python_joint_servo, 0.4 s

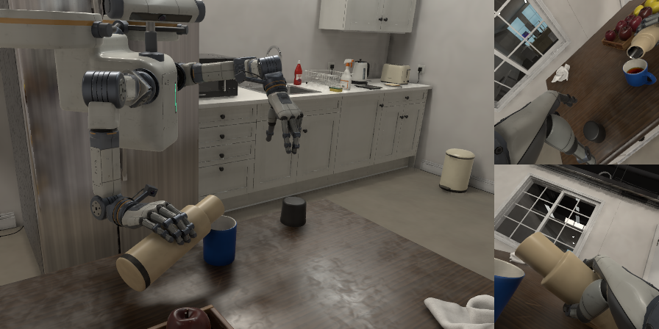R joints -43 108 -45 97 128 88 13, 336 -568 108, 78 -28 -57, 47 -36 81, 54, tips 16 12 124, 21 83 125, 4 81 125, -12 83 122, -28 87 109. L joints 99 -6 -86 62 -95 62 -160, 486 -189 231, 0 0 -100, -62 79 0, 96, tips 15 13 123, 24 -106 124, 7 -107 125, -10 -40 66, -22 -39 60. Torso joints 649. Camera 585 -1290 539, -16 93 -32, 98 18 4
right.servo_j([-0.759, 1.881, -0.778, 1.697, 2.241, 1.537, 0.219])
right.gripper.move(0.054)
right.move_thumb(0.016, 0.012, 0.124)
right.move_index(0.021, 0.083, 0.125)
right.move_middle(0.004, 0.081, 0.125)
right.move_ring(-0.012, 0.083, 0.122)
right.move_little(-0.028, 0.087, 0.109)
left.servo_j([1.730, -0.105, -1.500, 1.089, -1.656, 1.076, -2.800])
left.gripper.move(0.096)
left.move_thumb(0.015, 0.013, 0.123)
left.move_index(0.024, -0.106, 0.124)
left.move_middle(0.007, -0.107, 0.125)
left.move_ring(-0.010, -0.040, 0.066)
left.move_little(-0.022, -0.039, 0.060)
torso.move(0.649)

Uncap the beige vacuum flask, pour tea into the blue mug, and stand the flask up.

right.servo_j([-0.758, 1.889, -0.784, 1.703, 2.246, 1.541, 0.217])
right.gripper.move(0.039)
right.move_thumb(0.016, 0.059, 0.110)
right.move_index(0.021, 0.061, 0.123)
right.move_middle(0.005, 0.070, 0.122)
right.move_ring(-0.012, 0.076, 0.121)
right.move_little(-0.028, 0.085, 0.109)
left.servo_j([1.730, -0.102, -1.500, 1.093, -1.657, 1.076, -2.798])
left.move_ring(-0.010, -0.041, 0.066)
left.move_little(-0.021, -0.039, 0.059)
